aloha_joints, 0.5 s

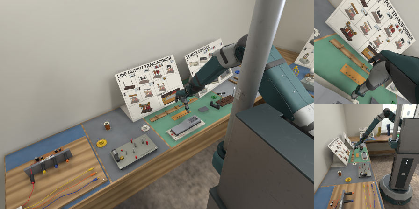R joints -94 48 93 2 -6, 6 643 88, 6 1 -100, -15 99 0, 69, tips 15 -10 124, 15 105 124, 6 43 75. Torso joints 646. Base. Camera -416 -134 785, 26 75 -61, 93 -37 -6
[-1.637, 0.844, 1.615, 0.029, -0.100, 0.72, 0.015, -0.010, 0.124, 0.015, 0.105, 0.124, 0.006, 0.043, 0.075, 0.646, 0.000, 0.000, 0.000]

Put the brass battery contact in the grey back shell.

[-1.626, 0.943, 1.425, 0.123, -0.138, 0.55, 0.015, 0.001, 0.124, 0.015, 0.092, 0.125, 0.006, 0.043, 0.075, 0.646, 0.000, 0.000, 0.000]
